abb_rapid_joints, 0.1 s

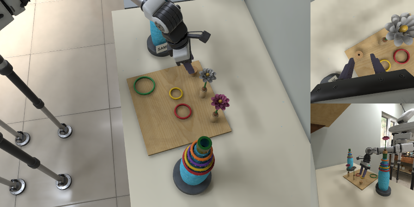R joints -42 94 96 94 102 68 -46, 861 -57 90, 36 -6 -93, -16 -99 0, 48. Torso joints 634. Camera 682 -585 817, 4 47 -88, 99 -14 -3
MoveAbsJ [-42.1,94.1,96.1,94.0,101.5,68.1,-46.1], vmax, fine, tool0;
g_MoveTo 48.0;
Set_torso [633.8];

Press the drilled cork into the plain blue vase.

MoveAbsJ [-41.0,92.9,97.1,90.3,101.2,67.7,-44.2], vmax, fine, tool0;
